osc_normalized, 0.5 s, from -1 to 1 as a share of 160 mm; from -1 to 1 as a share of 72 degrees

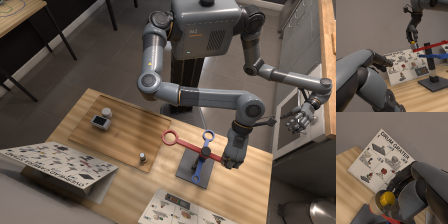R 647 -22 317, 0 -2 -100, 89 -45 1, 24, tips 14 25 123, 25 68 125, 6 64 124, -14 43 57. L 494 353 208, 15 -73 -67, -68 41 -60, 96, tips 17 13 122, 29 -106 123, 6 -107 125, -18 -107 121. Base. Camera 795 -291 976, -50 9 -86, 16 99 1

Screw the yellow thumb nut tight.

[0.006, -0.006, -0.015, 0.006, 0.007, 0.299, 0.46, 0.016, -0.016, 0.008, 0.002, -0.021, 0.000, 0.000, 0.023, 0.007, -0.001, -0.019, 0.062, 0.000, 0.000, 0.000, 0.000, 0.000, 0.000, -1.00, 0.000, 0.000, 0.000, 0.000, 0.000, 0.000, 0.000, 0.000, 0.000, 0.000, 0.000, 0.000, 0.000, 0.000, 0.000]
